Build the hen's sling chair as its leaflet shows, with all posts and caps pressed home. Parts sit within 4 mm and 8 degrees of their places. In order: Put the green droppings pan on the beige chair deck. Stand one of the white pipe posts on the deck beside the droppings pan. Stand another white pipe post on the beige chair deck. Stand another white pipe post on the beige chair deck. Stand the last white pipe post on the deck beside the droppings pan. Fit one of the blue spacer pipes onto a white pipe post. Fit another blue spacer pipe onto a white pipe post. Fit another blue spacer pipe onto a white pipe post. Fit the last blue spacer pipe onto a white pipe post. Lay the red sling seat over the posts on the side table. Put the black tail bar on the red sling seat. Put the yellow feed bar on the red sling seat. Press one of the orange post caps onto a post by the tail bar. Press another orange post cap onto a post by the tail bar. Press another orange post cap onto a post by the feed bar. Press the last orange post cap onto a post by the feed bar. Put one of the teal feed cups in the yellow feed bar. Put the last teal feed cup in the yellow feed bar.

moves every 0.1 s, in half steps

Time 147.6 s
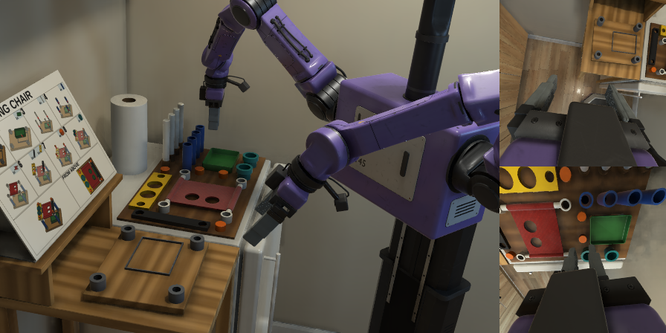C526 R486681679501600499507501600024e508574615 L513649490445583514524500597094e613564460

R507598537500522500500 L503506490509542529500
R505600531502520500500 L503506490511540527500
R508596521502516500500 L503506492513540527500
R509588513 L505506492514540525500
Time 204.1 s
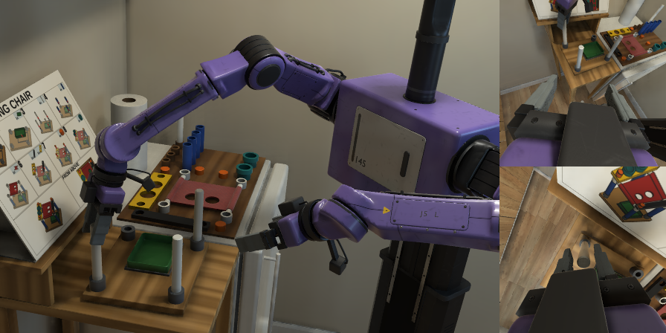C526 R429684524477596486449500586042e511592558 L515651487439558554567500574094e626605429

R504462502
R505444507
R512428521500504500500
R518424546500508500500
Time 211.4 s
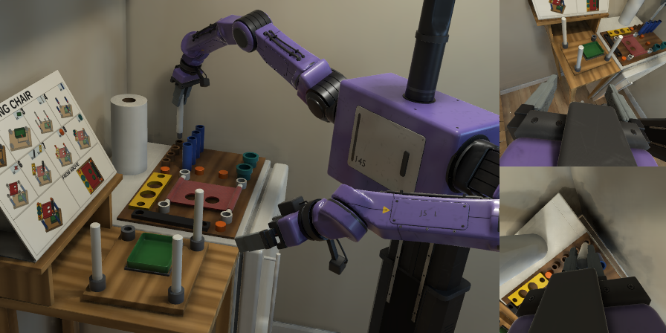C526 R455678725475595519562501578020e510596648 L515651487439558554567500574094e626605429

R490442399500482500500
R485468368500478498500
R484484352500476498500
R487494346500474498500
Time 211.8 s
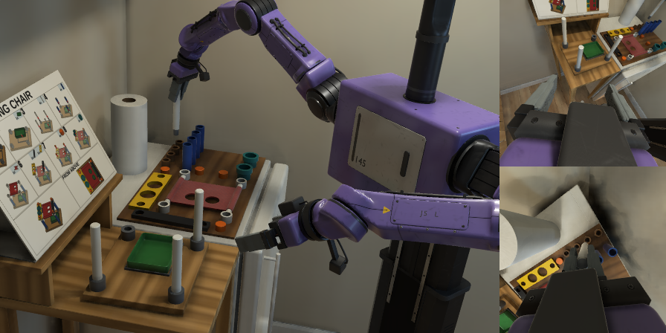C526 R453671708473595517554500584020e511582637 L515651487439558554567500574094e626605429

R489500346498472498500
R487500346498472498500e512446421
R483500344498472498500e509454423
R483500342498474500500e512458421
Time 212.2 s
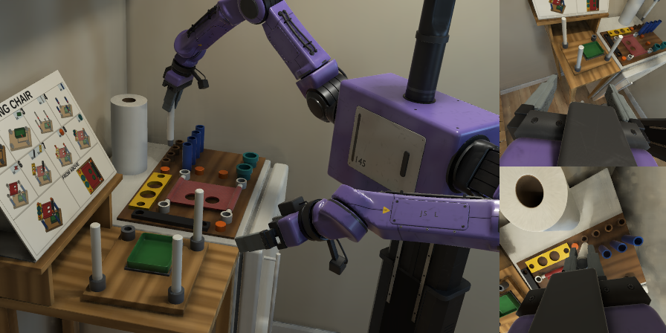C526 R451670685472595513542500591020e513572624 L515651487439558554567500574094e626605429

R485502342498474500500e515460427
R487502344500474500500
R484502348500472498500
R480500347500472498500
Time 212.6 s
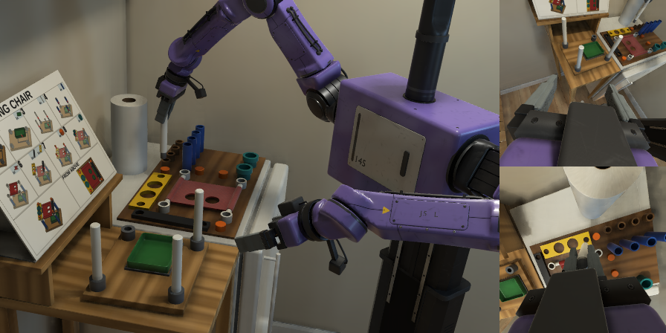C526 R448670661470595509529500596020e515566613 L515651487439558554567500574094e626605429

R479500345498472500500
R479496345498474500500
R479492345498474500500
R481492345500472500500
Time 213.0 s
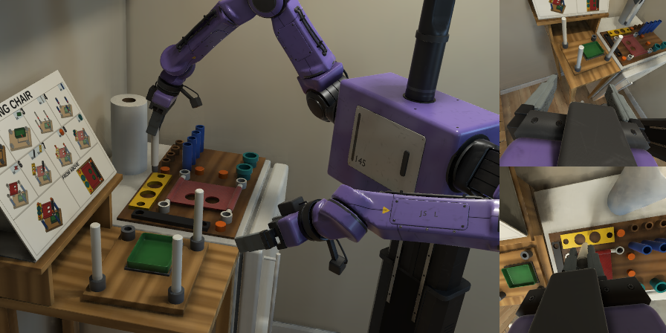C526 R444670637469595504515500599020e517564602 L515651487439558554567500574094e626605429

R482496348500472500500
R484498350500472500500
R482500352498472500500e510504437
R480502349498472500500
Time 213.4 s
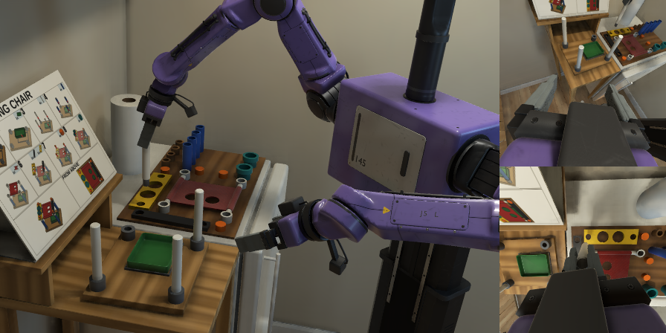C526 R442669614469595500500500600020e520563592 L515651487439558554567500574094e626605429

R478504349498472500500
R478504353498474500500
R479504363500476500500
R485506384500480500500
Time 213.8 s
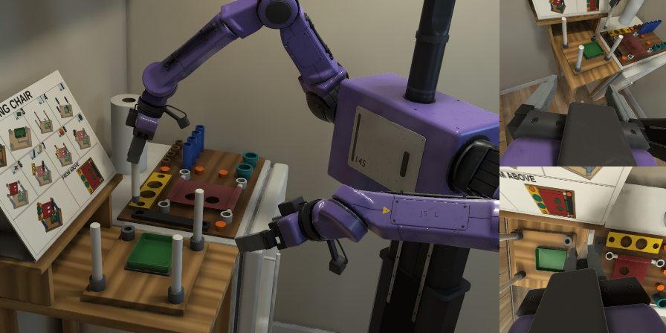C526 R438670591470595496486500599020e520565583 L515651487439558554567500575094e626605429

R489510407500484500500
R494516435498488500500
R496522457498492500500
R496528476
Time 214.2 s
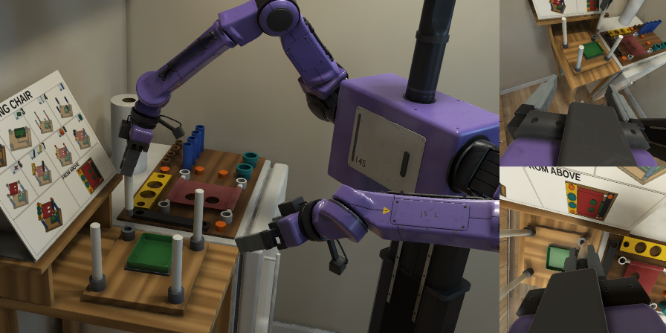C526 R437672579470595493479500598020e519568578 L515651486439558554567500574094e626605429

R497532488
R499532494
R498526498
R500518498
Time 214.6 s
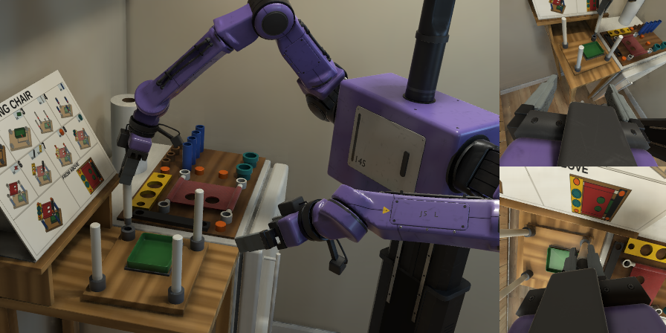C526 R436677577470595493478501598020e516570578 L515651487439558554567500574094e626605429

hold
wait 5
R500500502
hold
hold
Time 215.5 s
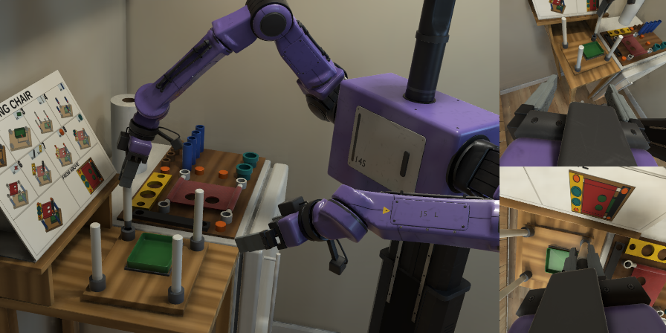C526 R436678577470595493478501598020e516570578 L515651487439558554567500574094e626605429

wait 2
R500502500
R502504498
R502506496
R502506496
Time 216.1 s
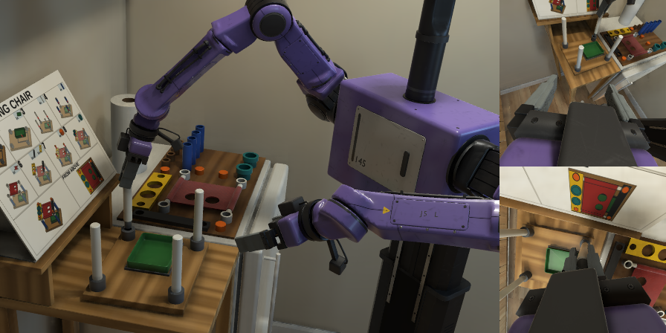C526 R436679577470595493478501598020e515571578 L515651487439558554567500574094e626605429

R500504496
hold
hold
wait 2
R500502500
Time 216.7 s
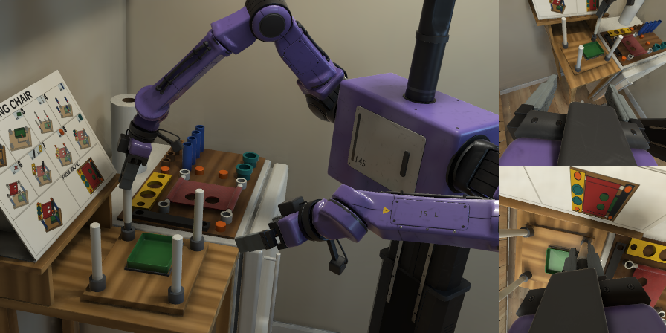C526 R436679576470595493478501598020e515571578 L515651487439558554567500574094e626605429

R498504502
R498508502
R500510502
R500512500
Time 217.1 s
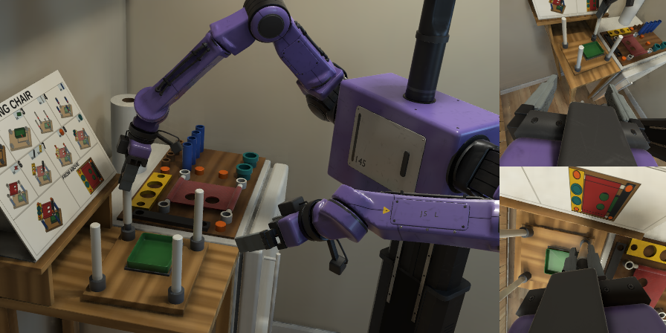C526 R436680576471595493478501598020e515571578 L515651487439558554567500574094e626605429

R500510500
hold
hold
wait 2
R500504500
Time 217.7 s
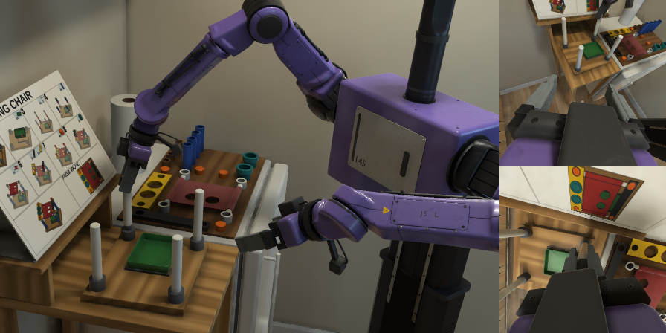C526 R436682576470595493478501598020e514572578 L515651487439558554567500574094e626605429

R502508500
R502512500
R502512502
R502514502
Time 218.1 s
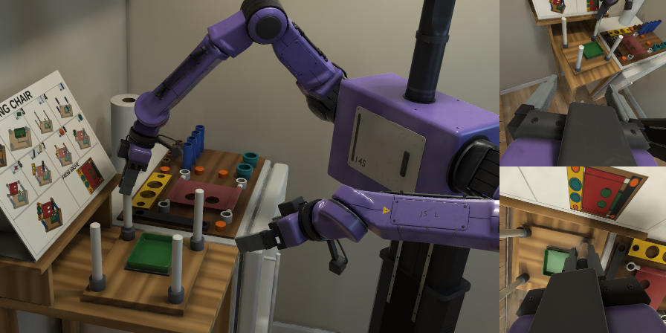C526 R436683576470595493478501598020e513573578 L515651487439558554567500574094e626605429

R500516502
R500518500
R500518500
R502516498
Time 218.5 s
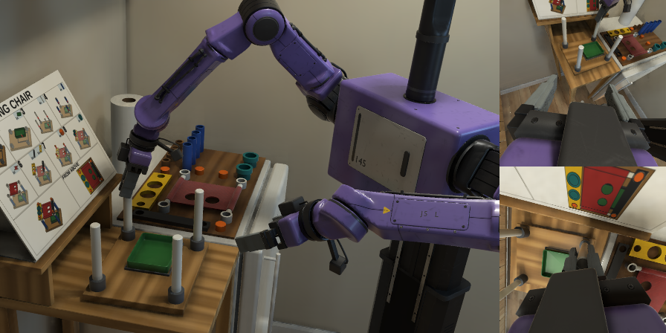C526 R436685577470595492478501598020e512574579 L515651487439558554567500574094e626605429

R502516498
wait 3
R502512498
R502508498
R502502498
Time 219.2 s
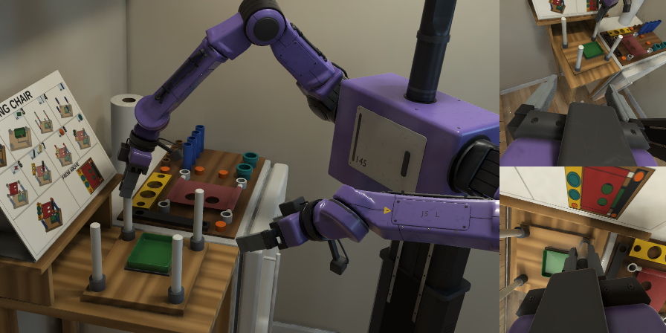C526 R436685577470595493478501598020e512574578 L515651487439558554567500574094e626605429

R502500500
R502498500
hold
hold
hold
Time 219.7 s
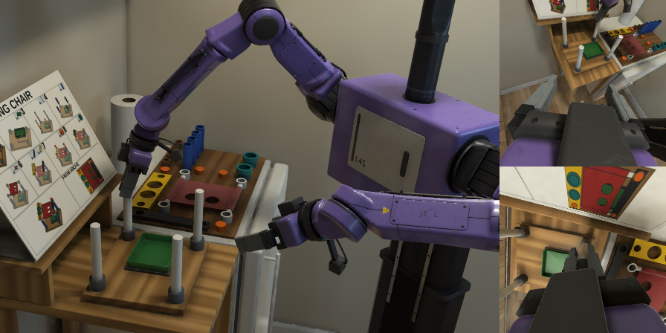C526 R436685577470595493478501598020e512573579 L515651487439558554567500574094e626605429

R502496500500498500509
hold
R502494498500500500509
R502492498500500500509
R500490498
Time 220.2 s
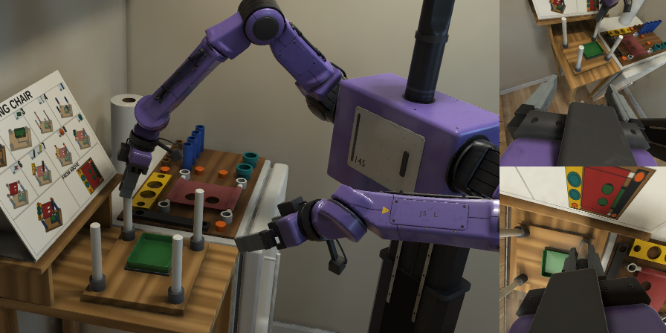C526 R436685577470595493478501597021e512573578 L515651487439558554567500574094e626605429

R500490498500500500509
hold
R500492500500500500509
hold
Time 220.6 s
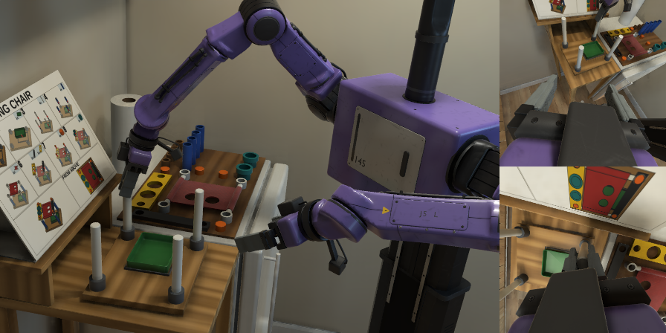C526 R436685576471595493478500597021e513573578 L515651486439558554567500574094e626605429

hold
hold
R502496500500500502529
hold
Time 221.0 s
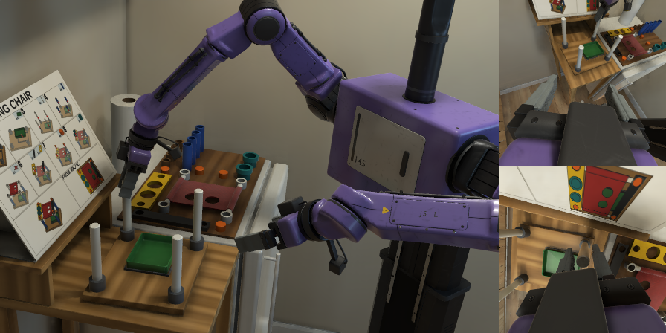C526 R436684576470595493478500597050e513573578 L515651487439558554567500574094e626605429

R504500500500500500500
hold
hold
hold
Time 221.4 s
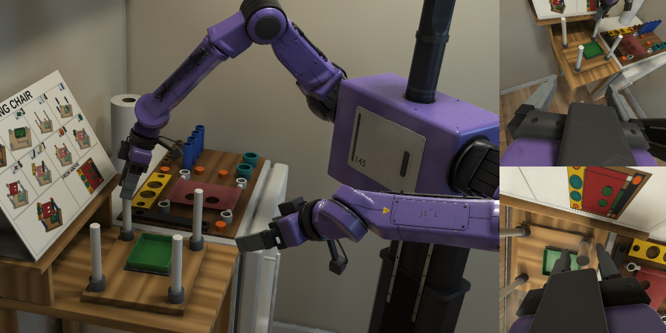C526 R436684576470595493478500597050e513573578 L515651487439558554567500574094e626605429

hold
hold
R502494500
R502484502
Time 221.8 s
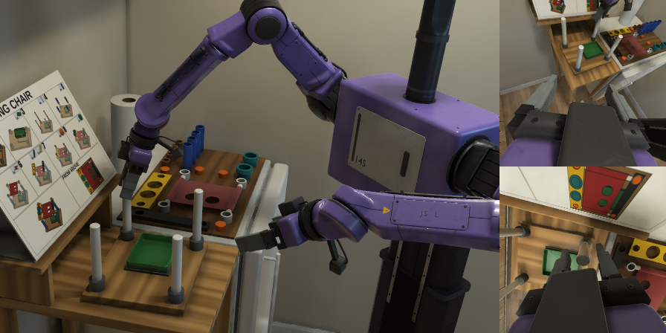C526 R436684576470595493478500597050e513573578 L515651487439558554567500574094e626605429

R504464502e523484492
R506446505
R512436523500508498500
R520440548500516496500
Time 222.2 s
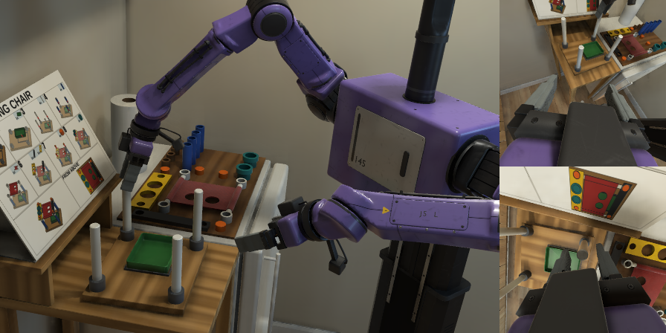C526 R437677577470595493478500598050e517570577 L515651487439558554567500574094e626605429

R526466587501528492500
R531494617501538490500
R533514640501544488500
R534522648501548488500
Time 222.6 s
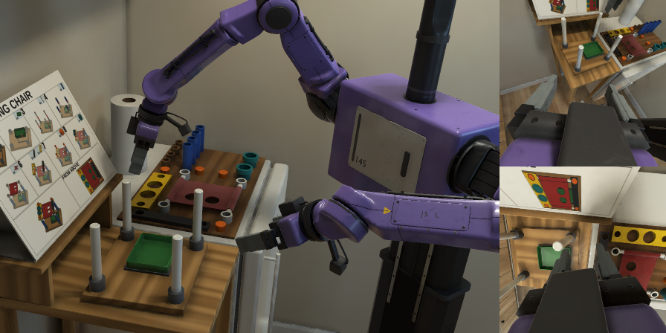C526 R441674592474596498495501600050e519567581 L515651486439558554567500574094e626605429

R536522648499548488500
R538520646499548488500e472510536
R540522645499548488500
R542522647499548488500
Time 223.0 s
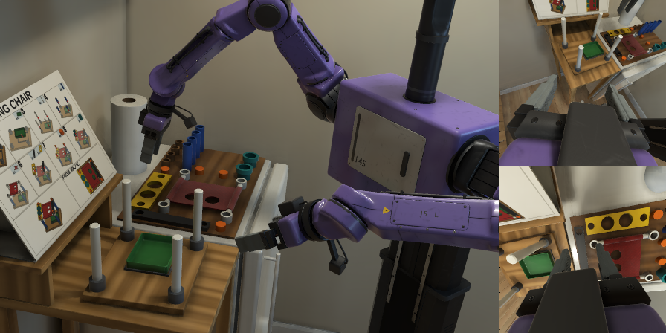C526 R447677615480598503521501598050e515568587 L515651487439558554567500574094e626605429

R540522645497550488500
R540522645497550488500
R540522645495548489500
R540522645495548489500
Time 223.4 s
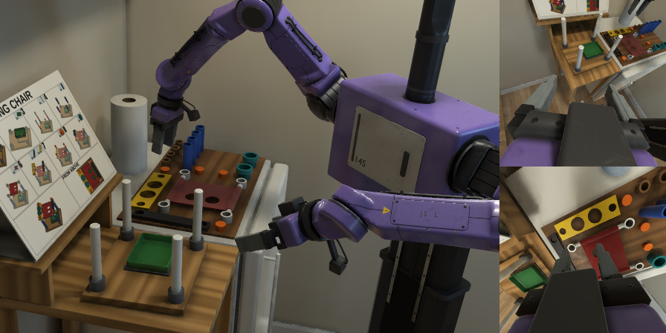C526 R453680637488599505546501589050e510570596 L515651487439558554567500574094e626605429

R542524645495548489500
R544526645495548489500
R541528643495548491500e466546579
R537528642493548491500
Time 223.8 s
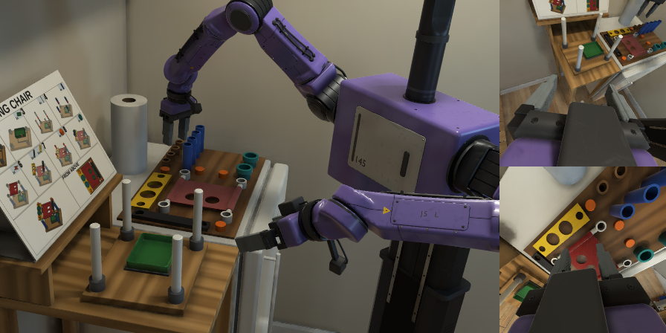C526 R460684660494600504567501574050e505576608 L515651487439558554567500574094e626605429

R529526633493544493500
R525524621493540493500
R523530599494532495500
R519538574496526498500
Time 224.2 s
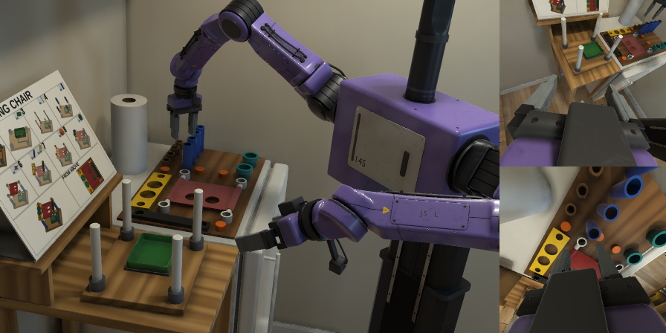C526 R464688679499600500582501558050e502584621 L515651487439558554567500574094e626605429

R516548546498516498500
R510554525500510500500
R505558511
R502558504
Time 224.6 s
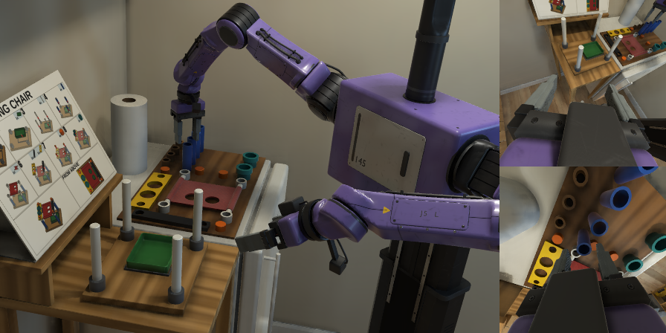C526 R466696685500600499586501551050e500590628 L515651487439558554567500574094e626605429

R500548502
R500536500500500500500
R500520500
hold
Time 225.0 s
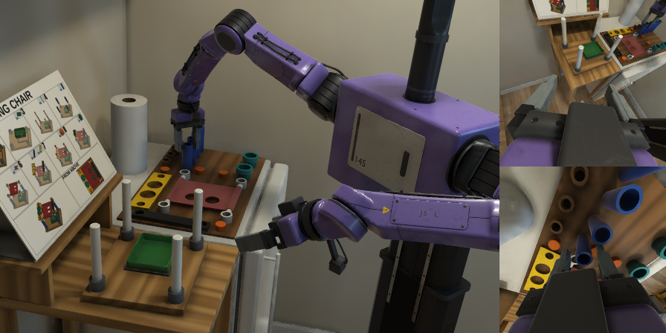C526 R466703685500600499586500551050e499594630 L515651487439558554567500574094e626605429

hold
hold
R500500500500500500460
R500500500500500500460
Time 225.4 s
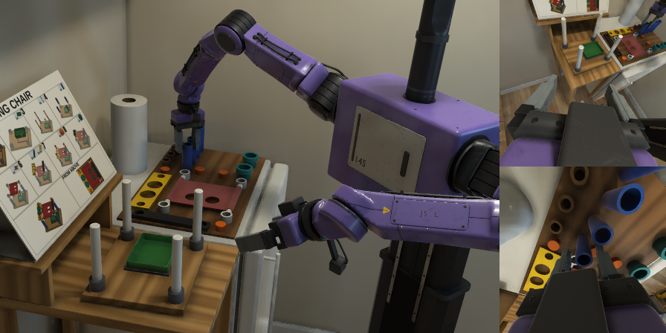C526 R466703685500600499586500551033e499594630 L515651487439558554567500574094e626605429

R500500500500500500460
R500500500500500500490
R500500500500500500490
R500500500500500500490
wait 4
R502492498
R502482498
R500464496
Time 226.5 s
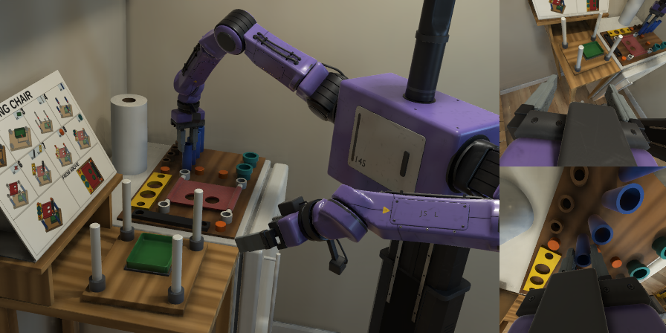C526 R466703685500600499586501551030e499594630 L515651487439558554567500574094e626605429

R501446492500498500500
R500428474500494500500
R503416452500486500500e515438443
R506416420500478500500
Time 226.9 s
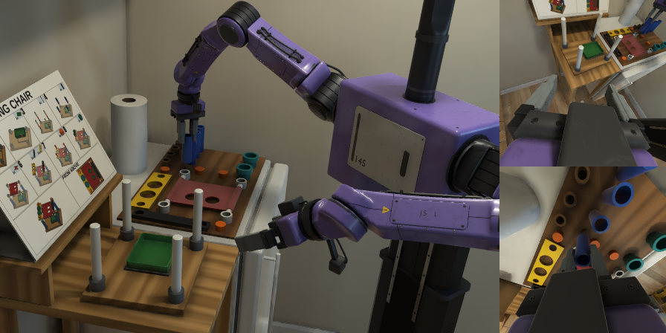C526 R466693682499600500585501553030e501587625 L515651487439558554567500574094e626605429

R510422392500472498500
R512430373500468498500
R513436363498464498500
R513438363498462498500
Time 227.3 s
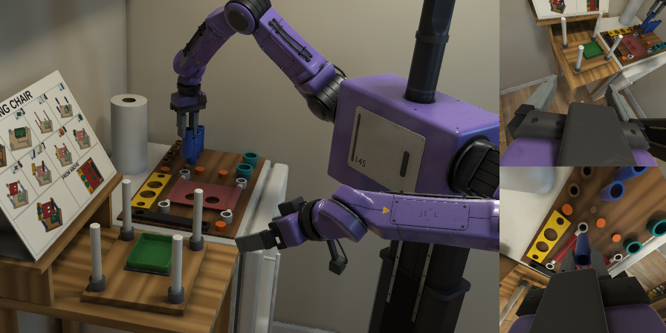C526 R467682665499600500575500566030e506575611 L515651487439558554567500574094e626605429

R513438365498462500500
R513438365498462500500e561446403
R515436365498464500500
R517436365498464498500
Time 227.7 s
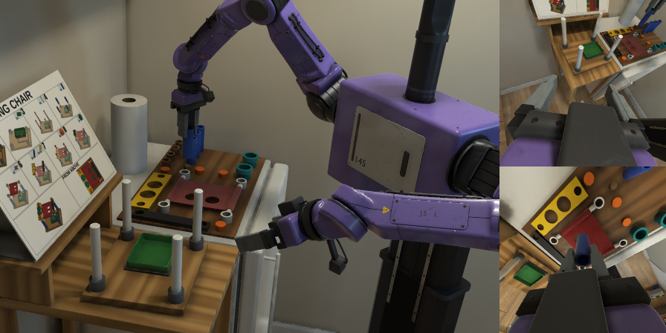C526 R469672645499600500561501579030e515566596 L515651487439558554567500574094e626605429

R519436365500464498500
R519438367500462498500
R517440365500462498500
R519446363498462498500
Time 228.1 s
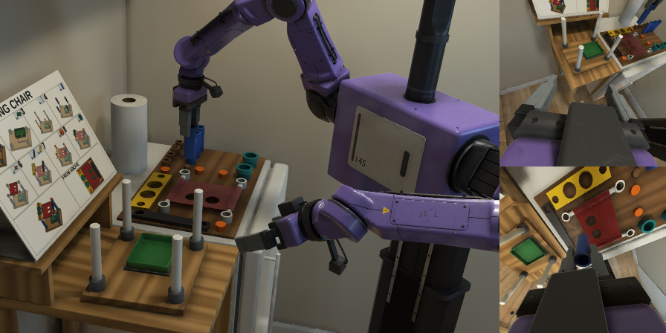C526 R472662624500600500544500590030e528560583 L515651487439558554567500574094e626605429

R522452359498462498500e588488436
R524460358498462500500e586494442
R525466360498460500500e584498446
R530480358498460498500e575496467
